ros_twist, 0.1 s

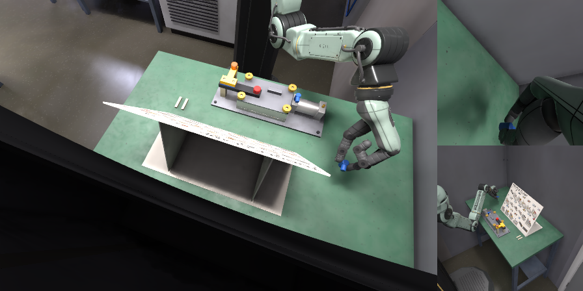R 649 378 908, 48 -23 -84, 49 87 4, 3, tips 21 40 148, 21 70 150, 8 54 76, -13 51 68. Base. Camera 914 135 1405, -37 -14 -92, -33 94 -1

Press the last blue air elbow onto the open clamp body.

twist: {linear: {x: -0.173, y: -0.055, z: 0.014}, angular: {x: 0.00, y: 0.00, z: 0.00}}
gripper: {position: 0.000}
thumb: {thumb_x: 0.000, thumb_y: 0.000, thumb_z: 0.000}
index: {index_x: 0.000, index_y: 0.000, index_z: 0.000}
middle: {middle_x: 0.000, middle_y: 0.000, middle_z: 0.000}
ring: {ring_x: 0.000, ring_y: 0.000, ring_z: 0.000}
cmd_vel: {linear: {x: 0.000, y: 0.000}, angular: {z: 0.00}}
